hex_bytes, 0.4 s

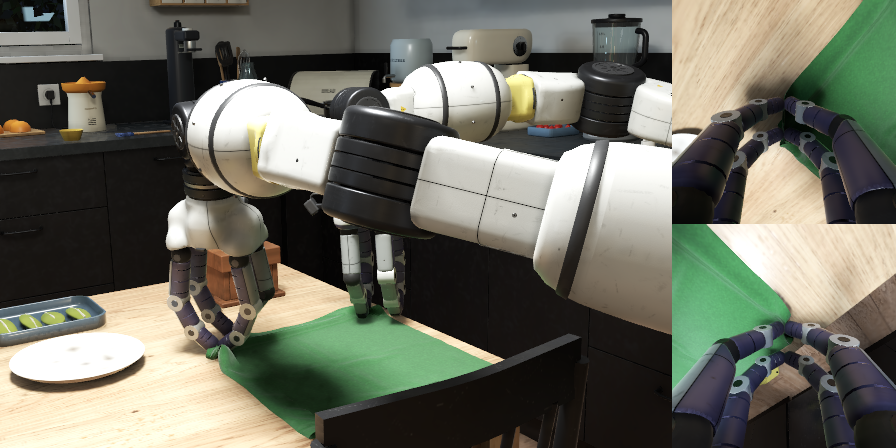R 65 454 1431, 8 100 -2, 21 0 98, 0, tips 29 -11 236, 29 13 235, -29 10 236, -29 -9 236. L -189 453 1290, 1 99 15, 96 4 -29, 0, tips 30 12 236, 29 -11 235, -29 -12 234, -29 12 235. Camera 1232, 0 21 98, 100 2 0

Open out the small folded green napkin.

7FF800800800800800FFF80084E7D78007997BE8007A57BF80085D7BD8007C57F8800800800E127F59F98798005938AA8005CD8A2800A348A2
